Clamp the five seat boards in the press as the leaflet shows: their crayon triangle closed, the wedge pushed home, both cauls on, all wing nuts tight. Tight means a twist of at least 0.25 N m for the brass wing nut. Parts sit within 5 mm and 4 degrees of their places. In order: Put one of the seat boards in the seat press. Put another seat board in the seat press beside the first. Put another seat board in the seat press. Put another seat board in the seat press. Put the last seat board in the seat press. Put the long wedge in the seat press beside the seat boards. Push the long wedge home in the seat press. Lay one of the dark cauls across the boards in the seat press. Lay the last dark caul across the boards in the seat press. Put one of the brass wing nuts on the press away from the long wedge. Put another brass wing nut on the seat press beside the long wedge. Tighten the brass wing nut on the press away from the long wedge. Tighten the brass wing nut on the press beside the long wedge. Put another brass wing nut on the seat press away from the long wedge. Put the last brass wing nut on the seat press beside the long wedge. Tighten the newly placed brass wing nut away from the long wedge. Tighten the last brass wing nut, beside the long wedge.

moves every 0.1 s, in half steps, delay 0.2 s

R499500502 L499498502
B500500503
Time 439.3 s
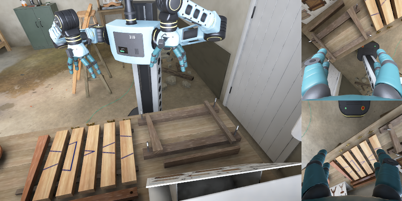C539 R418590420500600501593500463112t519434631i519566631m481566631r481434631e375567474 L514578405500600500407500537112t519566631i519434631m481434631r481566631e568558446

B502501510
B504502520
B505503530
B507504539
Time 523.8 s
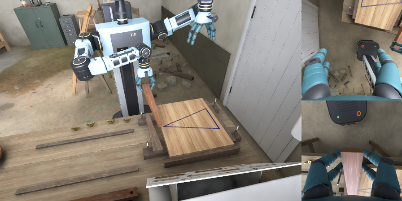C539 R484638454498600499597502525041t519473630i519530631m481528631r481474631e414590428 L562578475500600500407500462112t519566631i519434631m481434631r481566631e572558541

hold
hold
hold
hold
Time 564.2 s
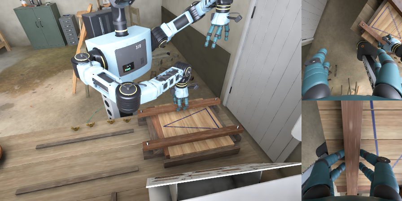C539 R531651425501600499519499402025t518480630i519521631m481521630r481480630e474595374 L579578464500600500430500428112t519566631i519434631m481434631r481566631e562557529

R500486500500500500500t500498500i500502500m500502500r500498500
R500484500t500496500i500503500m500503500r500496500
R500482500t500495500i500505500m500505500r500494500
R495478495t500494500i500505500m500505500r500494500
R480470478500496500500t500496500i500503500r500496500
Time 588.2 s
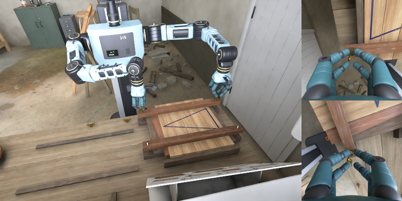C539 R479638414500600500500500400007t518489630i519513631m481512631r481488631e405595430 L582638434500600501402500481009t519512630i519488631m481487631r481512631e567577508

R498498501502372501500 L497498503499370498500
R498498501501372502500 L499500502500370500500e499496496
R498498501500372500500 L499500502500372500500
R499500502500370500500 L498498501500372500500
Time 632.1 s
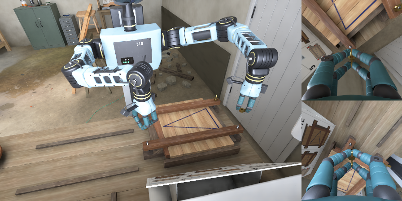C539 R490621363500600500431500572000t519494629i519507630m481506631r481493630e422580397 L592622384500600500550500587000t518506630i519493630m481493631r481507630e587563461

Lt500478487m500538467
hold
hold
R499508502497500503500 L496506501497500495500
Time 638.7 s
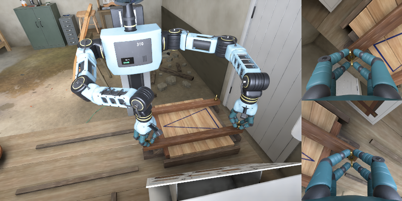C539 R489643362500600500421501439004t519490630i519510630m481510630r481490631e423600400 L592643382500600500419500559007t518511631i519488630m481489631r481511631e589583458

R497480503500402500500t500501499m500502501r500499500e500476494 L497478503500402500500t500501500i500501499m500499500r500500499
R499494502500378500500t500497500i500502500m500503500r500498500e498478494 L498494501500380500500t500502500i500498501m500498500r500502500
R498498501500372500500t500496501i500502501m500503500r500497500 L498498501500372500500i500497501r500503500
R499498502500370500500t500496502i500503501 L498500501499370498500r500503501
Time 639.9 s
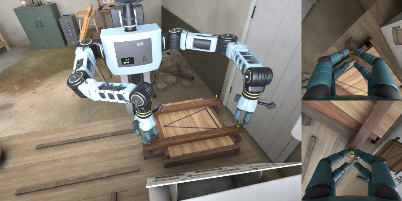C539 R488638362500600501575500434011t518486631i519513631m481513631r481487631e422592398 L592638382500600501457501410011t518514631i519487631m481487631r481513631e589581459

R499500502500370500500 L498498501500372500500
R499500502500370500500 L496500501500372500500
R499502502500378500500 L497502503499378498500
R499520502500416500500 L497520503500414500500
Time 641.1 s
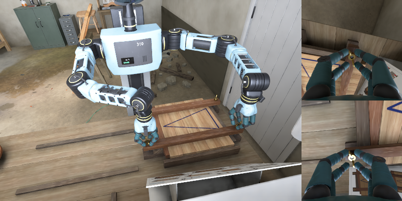C539 R488643362500600501600500500011t518486631i519513631m481515632r481487631e421593398 L592643382500600501529501404012t518514631i519486631m481487631r481515632e589583458

R496498501500636500500m500498499 L498498501498634501500
R496498501498636501500t500502499e503508503 L498498501498634501500i500502500
R496498501498636501500m500497498 L499498502500636500500r500498499
R499498502500636500500 L499498502500636500500
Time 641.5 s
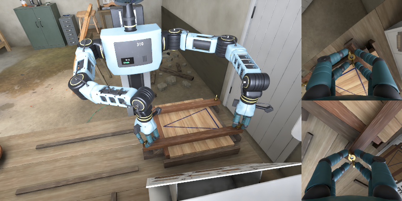C539 R488643362500600501568501426012t518485631i519513631m481515632r481487631e422596399 L592643382500600501448501415012t518514631i519485631m481487631r481514631e589583458

R499500502499634498500m500496499 L498498501500636500500i500503499
R498500501500634500500e505510505 L498498501500634500500
R498498501498634501500t500503499i500496499m500497499r500503499 L499498502500634500500i500503499r500498499
R498498501500636500500t500506498i500492497m500493497r500508497 L499498502500636500500i500503499e499494496
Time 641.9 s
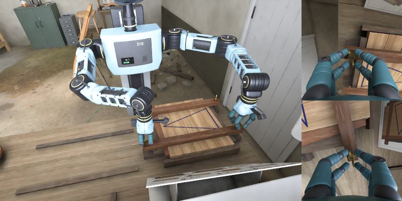C539 R489643363500600501490501400011t518486631i519513631m481514631r481487631e423598399 L592643382500600500402500481012t518514631i519485632m481487631r481514631e589583459

R497496503500626500500i500491497m500492497r500508497 L499494502500626500500r500498500
R496478501500574500500m500493498 L496476501500574500500i500503499
R496462501498510501500t500503499i500498499m500497499r500502500 L496462501500510500500i500503499r500497500
R498462501498444501500t500501500i500501501m500500501r500499501 L496464501500444500500
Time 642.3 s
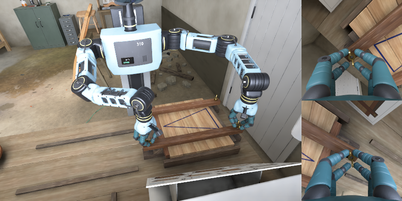C539 R489643362500600500421501439003t518488630i519508629m481511630r481492629e423600400 L592643382501600500419501559011t518514631i519486631m481487631r481514631e589583459

R497478503500402500500t500499500i500504501m500501500r500498501e498476494 L497478503500402500500
R499494502500378500500t500496502i500508503m500505502r500493503e497480495 L499492502500378500500i500499500r500501500
R496500501500372500500r500494502 L499498502500372500500
R498498501500372500500 L499498502500370500500
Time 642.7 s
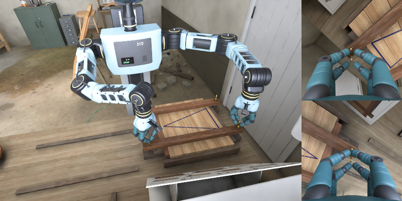C539 R489638362500600500432500427001t518490630i519507629m481509630r481492629e424597399 L592638382500600500411500545009t518514631i519488631m481487631r481512631e589581459

R497498503502372499500t500499500 L497500503500370500500
R499498502502370499500 L498500501499370498500
R499498502499370498500 L498500501499372498500e498498494
R499498502499370498500 L498498501500372500500
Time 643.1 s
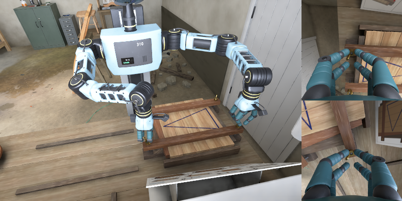C539 R489638362500600500504500400010t518487631i519513631m481513631r481487631e423595399 L592638382500600500406500467010t518514631i519487631m481487631r481513631e589582459

R499500502500370500500 L496496501500372500500
R497500503500370500500 L496496501500370500500
R499500502500372500500e499488498 L496498501499370498500
R496498501500372500500 L499498502499370498500e499496496
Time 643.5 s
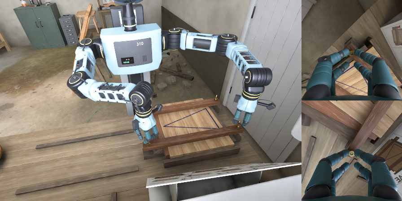C539 R488638362500600500581500442011t518487631i519514631m481513631r481487631e422593398 L591638382500600501466500406010t518514631i519487631m481487631r481513631e589581458

R498498501500378500500 L499498502500378500500
R496498501500414500500 L499496502500416500500
L497498503500458500500
hold
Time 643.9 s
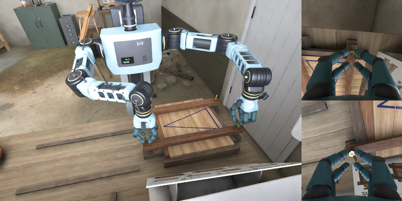C539 R488638362500600500600500507011t518487631i519514631m481513631r481486631e421591398 L591638382500600500534500406010t518514631i519487631m481487631r481513631e589581459

R499498502500498500500
hold
hold
R498498501500456500500 L499498502500456500500
R496502501500420500500 L501502502500418500500
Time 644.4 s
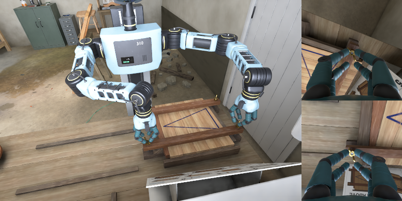C539 R488638362500600501597500525011t518487631i519514631m481513631r481487631e421591398 L591638382500600500551500414010t518514631i519487631m481487631r481513631e589581459

R496520501500424500500 L501518502500424500500
R498538501500466500500 L499534502500466500500
R499536502500534500500 L499532502500534500500
R499520502500588500500 L499516502500588500500
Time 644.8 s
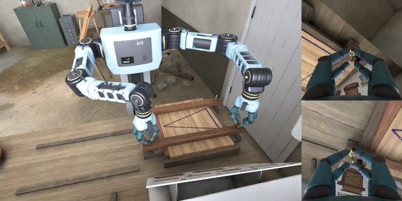C539 R488639361500600501583500556011t518487631i519514631m481513631r481487631e421591398 L592639382500600500577500437010t518514631i519487631m481487631r481513631e589581459

R499504502498622501500e502508501 L498504501500622500500
R497500503500634500500 L498500501499632498500e499496496
R498498501500636500500 L498500501500634500500
R498498501500636500500 L498498501498636501500i500501500
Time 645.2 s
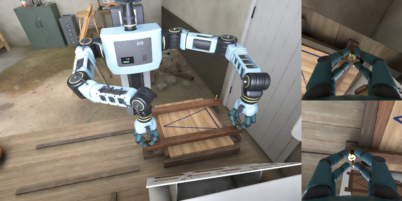C539 R488643362499600500599500511011t518486631i519514631m481515631r481486631e422594398 L592643382500600501538501408011t518514631i519486631m481487631r481514631e589583458

R499500502500634500500 L496498501500636500500
R499500502500634500500m500498499 L496498501500636500500
R499498502500636500500e503506503 L496498501500636500500
R497500503498636501500t501502500 L499498502500636500500r500498499
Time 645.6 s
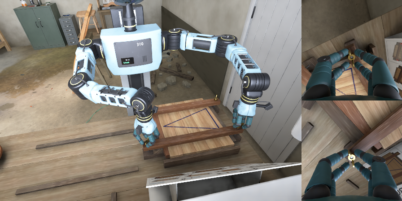C539 R488643362500600501581501442012t518486631i519514631m481515632r481486631e422596399 L592643382500600500467500406012t518514631i519485631m481487631r481514631e589583458

R499498502498636501500m500498499 L497498503500636500500i500503499
R499500502498634501500 L497498503500634500500
R499500502499634498500m500497499 L499498502500634500500
R499500502499636498500t500502499e505510503 L499498502500634500500i500504499
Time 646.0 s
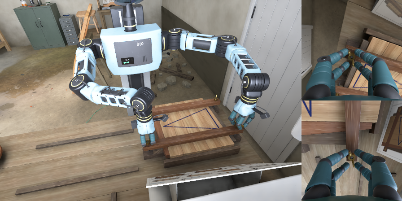C539 R489643363500600500511500401011t519486631i519514631m481515631r481487631e423597399 L592643382501600500408501461012t518514631i519485631m481487631r481514631e589583458

R498498501500636500500 L498498501500636500500
R498494501500626500500 L498494501500626500500
R498478499500574500500 L499476502500574500500
R496460499498510501500e506492500 L499460502500510500500e499482496
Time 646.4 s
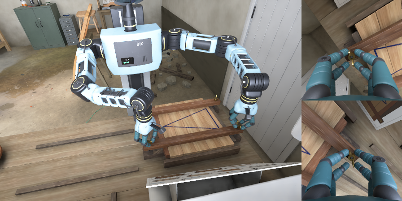C539 R489643362501600500434501425011t519487631i519514631m481514631r481487631e423600400 L592643382501600500409501542012t518514631i519486631m481487631r481514631e589583459

R496464499498444501500e502474493 L499462502500444500500r500498499
R497480503500400500500m500499500 L499478502500402500500i500501500r500499500
R497496503500378500500t500499500m500501501 L498494501500378500500i500499500
R497500503500372500500 L498498501500372500500r500501500
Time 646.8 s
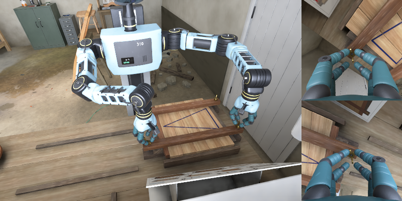C539 R490638362501600500421500439010t519488631i519514631m481512630r481487631e424599400 L592638382501600500419501559009t518514631i519488631m481487631r481513631e589581459

R499498502500372500500 L498500501500370500500i500498500r500501500
R499498502500372500500 L499498502500370500500
R499498502500370500500 L499498502500370500500
R497500503500370500500e497486497 L497498503500372500500
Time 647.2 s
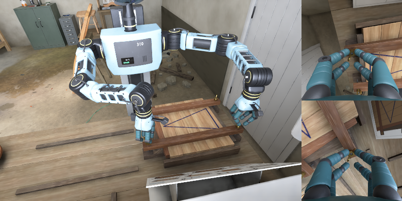C539 R489638362500600500485500401011t519487631i519514631m481513631r481486631e423596399 L592638382500600500401500487010t518514631i519487631m481487631r481513631e589581459

R497500503500370500500 L496498501499372498500
R499498502502372499500 L496498501499372498500e499494496
R499498502502372499500 L497498503499370498500
R499498502500370500500 L497498503500370500500
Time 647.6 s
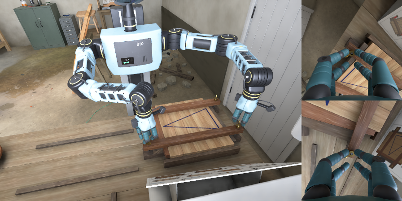C539 R488638362500600500561500420011t519487631i519514631m481513631r481486631e422594398 L592638382500600501440500420011t518514631i519486631m481487631r481514631e589582459

R497500503500370500500 L497500503500370500500
R497498503500370500500 L498498501500370500500
R497498503500372500500 L498498501500370500500
R497502503500378500500 L499502502500378500500
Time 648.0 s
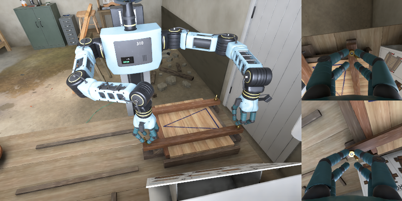C539 R488638362500600500600500498011t519487631i519514631m481513631r481486631e422592398 L592638382500600501526501403011t518514631i519486631m481487631r481514631e589581459

R496520501500416500500 L501520502500416500500
R498536501500464500500 L501536502499466498500
R498534501500534500500e502512501 L500532500499534498500
R499518502500588500500 L498516501500588500500e498498494
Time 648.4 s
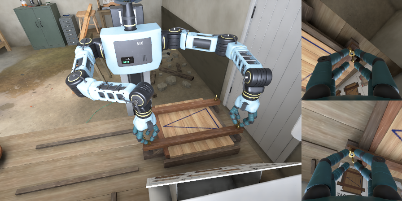C539 R488639362500600500583500556011t519487631i519514631m481513631r481486631e421592398 L592639382500600500577501437011t518514631i519486631m481487631r481514631e589582459

R499502502500622500500 L497502503500622500500
R499498502500632500500 L499498502500632500500i500502500
R499498502500634500500m500499499 L499498502500634500500
R499500502500636500500t499501500 L499498502500636500500i500503500r500499500
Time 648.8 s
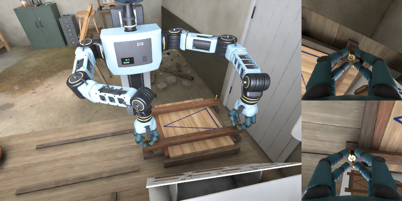C539 R488643362500600501598500521011t519486631i519514631m481515632r481486631e421594398 L592643382500600500548500412013t518514631i519485631m481487631r481514631e589582458

R498500501500636500500m500498499e503508503 L497498503500636500500r500498500
R496500501500636500500 L497500503500636500500i500503499
R496500501498636501500 L497498503500634500500i500503499
R496500501498636501500t500502500m500497499 L497498503500636500500i500503499
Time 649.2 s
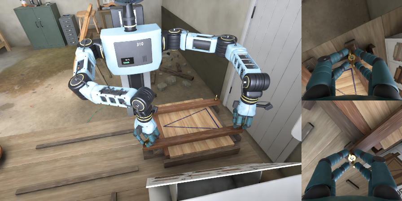C539 R488643363500600501575501434012t518485631i519514631m481515631r481486631e422596399 L592643382500600501457501410012t518514631i519485632m481487631r481515631e589583458

R499500502498634501500 L498498501500636500500r500497500
R499498502500634500500e505510505 L498498501500636500500
R497498503500634500500m500497499 L496498501500634500500
R497498503500636500500 L497498503500634500500e499498496
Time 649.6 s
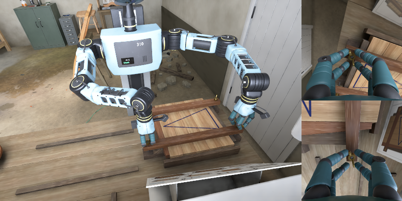C539 R489643363500600500511500401011t518486631i519514631m481515631r481486631e423598399 L592644382501600500408501461011t518514631i519486631m481487631r481515631e589583459

R497498503498636501500t501501499m500496499 L497498503500634500500
R497496503498626501500 L497494503500626500500r500498499
R497478503498574501500 L497478503500574500500
R496462501500510500500 L494462502500510500500i500503499
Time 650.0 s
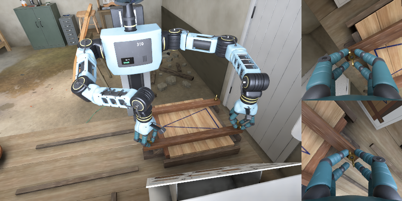C539 R489643363500600500434500425011t518486631i519514631m481514631r481486631e423600400 L592643382501600500409501542011t518514631i519486631m481487631r481514632e589583459

R498464501500444500500m500497499 L496464501500444500500
R498480501500402500500m500499499e498474494 L496478501500402500500i500502499r500499499
R500494500500378500500t500499500m500502500 L498492501500380500500i500499500r500501500
R498498501499372498500 L500498500500372500500e499494496
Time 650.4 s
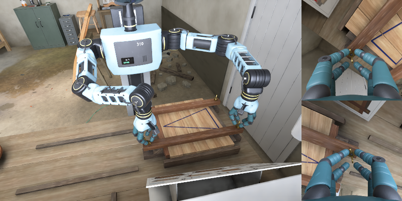C539 R489639363500600500421500439010t519487631i519514631m481511631r481486631e424599400 L592639382501600500419501559009t518514631i519488631m481487631r481512631e589582459

R498498501500370500500m500502501 L499498502500370500500
R497498503500370500500 L499496502500370500500
R497498503500370500500 L499496502500370500500
R499498502502372499500 L498498501499370498500
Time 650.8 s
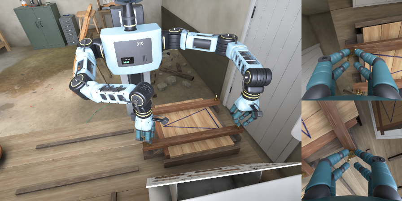C539 R489638363500600500485500401011t519486631i519514631m481513630r481486631e423596399 L592638382500600500401500487010t518514631i519487631m481487631r481513631e589581459

R498498501502372499500 L498498501499372498500
R496498501502372499500 L498498501499372498500
R497498503500370500500 L499498502500372500500
R497500503500370500500e497486497 L499498502500370500500e499496496
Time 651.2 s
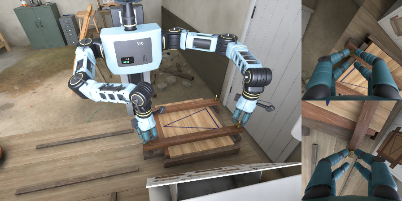C539 R488638363500600500560500420011t519486631i519514631m481513631r481486631e422594399 L592638382500600501441501420010t518514631i519487631m481487631r481513631e589581458

R498500501500370500500 L499500502500370500500
R498500501500372500500 L498498501499370498500
R498498501500372500500 L498498501499370498500
R499500502500378500500 L499498502500378500500
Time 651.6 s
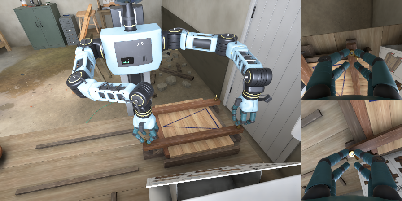C539 R488638362500600500599500488011t519486631i519514631m481513631r481486631e421593398 L592638382500600500516500401010t518514631i519487631m481487631r481513631e589581459

R499500502500414500500 L497498503500416500500
L499498502500458500500
hold
R497498503500498500500
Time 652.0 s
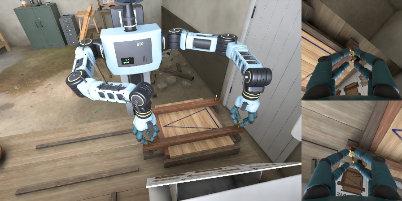C539 R488638361499600500583500556011t519486631i519514631m481513631r481486631e421592398 L592638381500600500577500437010t518514631i519487631m481487631r481513631e589581459

hold
R497502503 L497502503
R499520502 L497520503
R499536502500508500500 L499536502500508500500
R499534502500546500500e501514504 L499532502500546500500
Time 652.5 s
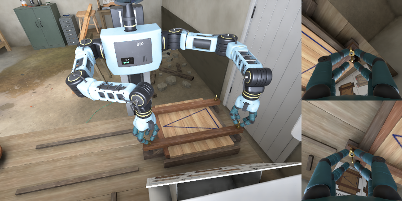C539 R488638362499600500579500561011t519486631i519514631m481513631r481486631e421592398 L592638381500600500581500441010t518514631i519487631m481487631r481513631e589581459

R499518502500590500500e504506501 L499516502500590500500
R497502503499622498500 L499504504500620500500
R497498503499632498500 L497500505500632500500e499498498
R498498501500634500500t499501500 L499498502500634500500
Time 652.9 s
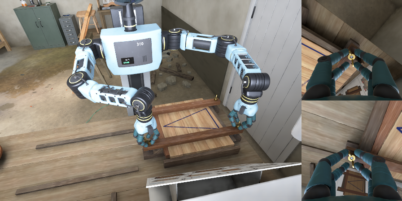C539 R488644362499600501592501540012t519486631i519514631m481514631r481486631e421594398 L592643382500600500564500423011t518514631i519486631m481487631r481514631e589583458

R498498501500636500500t499502500 L497498503500636500500
R498498501500636500500 L497498503500636500500
R496498501500636500500t500502500m500498499 L497498503500636500500i500501500
R496498501500634500500t500502500 L498498501500636500500
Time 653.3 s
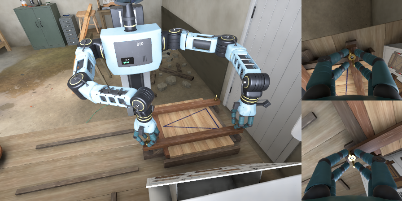C539 R488643362500600501592500460012t518485631i519514631m481515632r481486631e422595399 L592644382500600501488501401011t518514631i519486631m481487631r481515631e589583459

R499498502500634500500m500497499e505506503 L498498501500636500500r500497499
R499500502498636501500 L499498502500634500500
R499500502498636501500e505506503 L499498502498634501500e499496498
R497500503500636500500m500496499 L499498502500634500500r500497499
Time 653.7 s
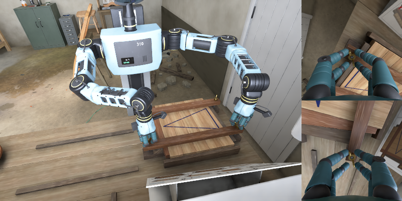C539 R489643363500600501532501405011t518486632i519514631m481515631r481486631e422598399 L592644382500600501418501443012t518514631i519486631m481487631r481515631e589583458

R497498503500634500500 L499498502500636500500
R497498503500634500500 L499498502500636500500r500496499
R499496502498624501500t501501499 L499494502500626500500
R499478502498574501500 L499476502500574500500
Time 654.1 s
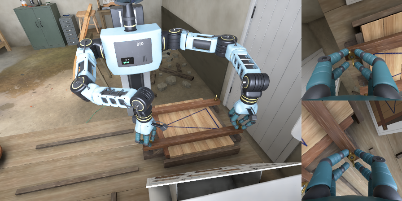C539 R489643363500600501451501413011t518487631i519514631m481514631r481486631e423600400 L592644382501600500403501522012t518514631i519486631m481487631r481515631e589583459

R499462502500510500500 L497460505500510500500
R499466502500444500500 L497464503500444500500i500502499r500496499
R499480502500402500500m500499499 L496480501500402500500i500501500r500498500
R501494502500380500500t499499500m500501500 L498494499500380500500r500501500e498496492
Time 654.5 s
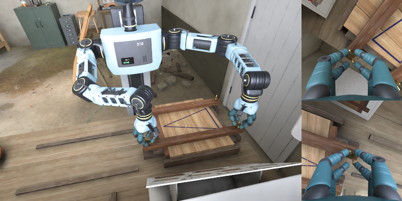C539 R490641363500600500415500447010t519487631i519514631m481513631r481486631e424600400 L593641382501600500426501567011t518514631i519486631m481487631r481513631e589582459

R498498501500372500500 L498498501500372500500
R498500501500372500500m500502501 L498498501500370500500r500502500
R497500503500370500500 L497498503500370500500
R496500501501370498500e493486496 L497500503500370500500
